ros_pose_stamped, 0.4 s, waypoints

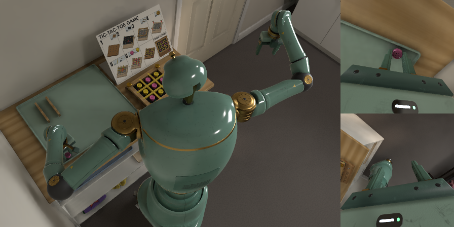R 405 -510 294, 1 0 -100, -17 -99 0, 75. L 176 532 32, 0 0 -100, -60 80 0, 27. Base. Camera -499 257 1386, 50 -17 -85, -23 -97 5
right_pose: {position: {x: 0.4047, y: -0.5096, z: 0.2939}, orientation: {x: -0.996, y: 0.085, z: -0.004, w: 0.000}}
right_gripper: {position: 0.0753}
left_pose: {position: {x: 0.1759, y: 0.5324, z: 0.0323}, orientation: {x: -0.319, y: 0.948, z: 0.000, w: 0.001}}
left_gripper: {position: 0.0269}
base: {forward: 0.0000, left: 0.0000, turn_left: 0.000}

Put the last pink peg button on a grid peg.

right_pose: {position: {x: 0.4049, y: -0.5097, z: 0.2937}, orientation: {x: -0.996, y: 0.085, z: -0.003, w: 0.001}}
left_pose: {position: {x: 0.1757, y: 0.5319, z: 0.0390}, orientation: {x: -0.319, y: 0.948, z: 0.000, w: 0.001}}
left_gripper: {position: 0.0209}
base: {forward: 0.0000, left: 0.0001, turn_left: 0.000}
